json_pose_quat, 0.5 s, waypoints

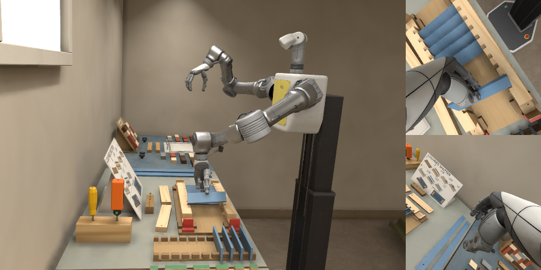R 503 -323 1366, 0 1 -100, 98 21 0, 62, tips 12 12 134, 25 90 136, 6 89 136, -11 90 131. L 503 234 946, -6 71 -71, 0 71 71, 3, tips 17 -40 134, 26 -58 136, 7 -60 135, -11 -47 60. Base. Camera 748 1664 1475, -14 -97 -18, -99 14 6
{"right": {"position": [0.503, -0.323, 1.366], "rotation": [0.002, -0.630, -0.777, -0.002], "gripper": 0.062, "thumb": [0.012, 0.012, 0.134], "index": [0.025, 0.090, 0.136], "middle": [0.006, 0.089, 0.136], "ring": [-0.011, 0.090, 0.131]}, "left": {"position": [0.503, 0.234, 0.946], "rotation": [0.029, 0.010, -0.924, -0.382], "gripper": 0.003, "thumb": [0.017, -0.040, 0.134], "index": [0.026, -0.058, 0.136], "middle": [0.007, -0.060, 0.135], "ring": [-0.011, -0.047, 0.060]}, "base": [0.000, 0.000, 0.000]}

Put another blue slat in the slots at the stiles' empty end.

{"right": {"rotation": [0.001, -0.630, -0.777, -0.002]}, "left": {"position": [0.501, 0.240, 0.940], "rotation": [0.030, 0.041, -0.931, -0.360], "gripper": 0.000, "thumb": [0.018, -0.053, 0.129], "index": [0.024, -0.051, 0.134], "middle": [0.006, -0.054, 0.132]}}
